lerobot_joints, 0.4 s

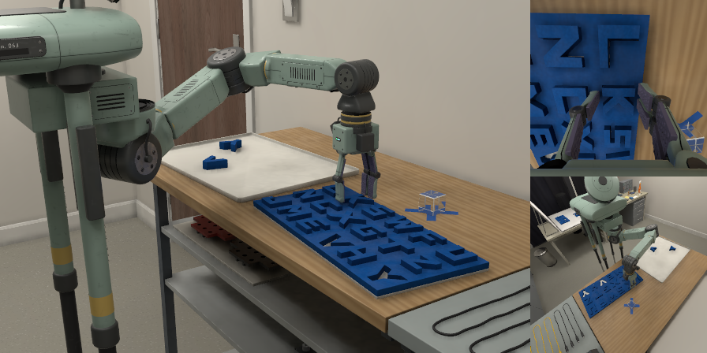R joints -27 110 84 104 69 91 -163, 648 -224 40, 0 0 -100, 100 -10 0, 60. Torso joints 540. Base. Camera -225 -1324 517, 49 82 -30, 86 -52 -2
{"j1.pos": -27.0, "j2.pos": 110.2, "j3.pos": 83.6, "j4.pos": 103.8, "j5.pos": 68.9, "j6.pos": 91.0, "j7.pos": -162.6, "grip.pos": 50, "t1.pos": 540.3, "forward.pos": 0.0, "left.pos": 0.0, "turn_left.pos": 0.0}

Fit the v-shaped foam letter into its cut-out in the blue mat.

{"j1.pos": -31.3, "j2.pos": 112.4, "j3.pos": 80.0, "j4.pos": 105.1, "j5.pos": 65.9, "j6.pos": 93.1, "j7.pos": -162.0, "grip.pos": 52, "t1.pos": 540.3, "forward.pos": 0.0, "left.pos": 0.0, "turn_left.pos": 0.0}
